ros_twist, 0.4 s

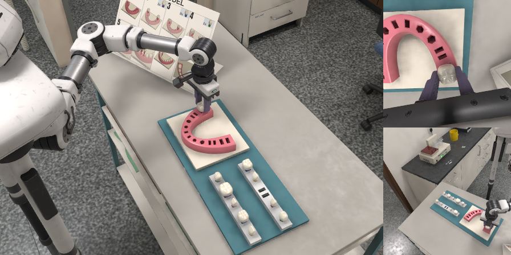R 708 -120 77, 0 0 -100, 13 99 0, 34. Base. Camera -6 -826 1121, 45 48 -76, 72 -70 -1

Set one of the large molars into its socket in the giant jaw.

twist: {linear: {x: 0.000, y: 0.000, z: -0.017}, angular: {x: 0.00, y: 0.00, z: 0.00}}
gripper: {position: 0.054}
cmd_vel: {linear: {x: 0.000, y: 0.000}, angular: {z: 0.000}}
